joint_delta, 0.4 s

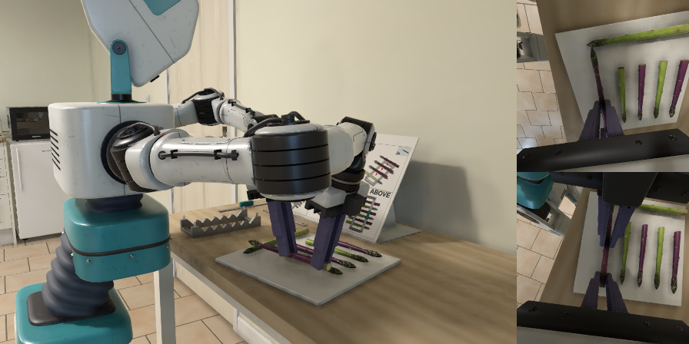R joints 112 76 -110 115 -71 84 -66, 369 -305 53, -6 25 -97, 97 24 0, 14. L joints 104 -15 -97 82 100 -67 20, 347 -218 54, 6 -25 -97, 97 23 0, 13. Torso joints 310. Base. Camera -143 -948 376, 49 85 -18, 87 -50 0

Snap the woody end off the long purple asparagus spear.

R502507504504502498523486 L508499501509498499532488
